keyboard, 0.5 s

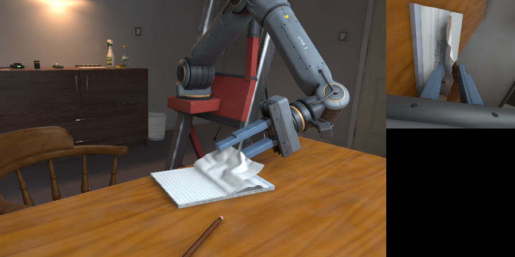R 76 218 657, -88 39 -28, -38 -92 -12, 30. Camera 264, 1 24 97, 100 -3 0

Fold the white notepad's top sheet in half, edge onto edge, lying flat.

> a4 r2 s1 l1 x3
